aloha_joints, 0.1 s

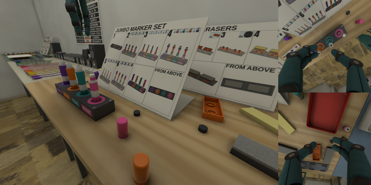R joints 111 62 -89 77 -76 83 -68, 586 -250 146, 0 0 -100, 26 -96 0, 40, tips 0 -29 145, 12 28 146, -12 28 146. L joints 115 115 -86 115 -71 94 -105, 362 445 237, 0 0 -100, -64 -77 0, 34, tips 0 26 145, 12 -26 147, -12 -25 147. Torso joints 436. Base. Head 40 25. Camera 175 59 206, 70 58 -42, 64 -77 0
[2.016, 2.011, -1.495, 2.005, -1.235, 1.643, -1.836, 0.27, 0.000, 0.026, 0.145, 0.012, -0.026, 0.147, -0.012, -0.025, 0.147, 1.930, 1.084, -1.551, 1.346, -1.329, 1.453, -1.185, 0.32, 0.000, -0.029, 0.145, 0.012, 0.028, 0.146, -0.012, 0.028, 0.146, 0.436, 0.000, 0.000, 0.000, 0.697, 0.429]

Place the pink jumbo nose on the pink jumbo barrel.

[2.015, 1.990, -1.488, 1.968, -1.238, 1.656, -1.850, 0.28, 0.000, 0.026, 0.146, 0.012, -0.027, 0.147, -0.012, -0.025, 0.147, 1.857, 1.085, -1.534, 1.228, -1.352, 1.434, -1.594, 0.32, 0.000, -0.029, 0.145, 0.012, 0.028, 0.146, -0.012, 0.028, 0.146, 0.436, 0.000, 0.000, 0.000, 0.695, 0.429]
